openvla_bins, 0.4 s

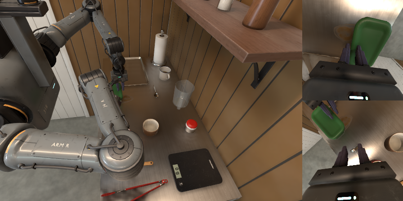R -186 13 793, 12 22 97, 94 28 -18, 33. L -196 -79 973, -7 70 71, -97 13 -22, 21. Base. Camera 735, 7 -70 -72

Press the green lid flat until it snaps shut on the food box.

128 128 128 128 128 128 88 125 124 122 128 128 128 56 128 128 128
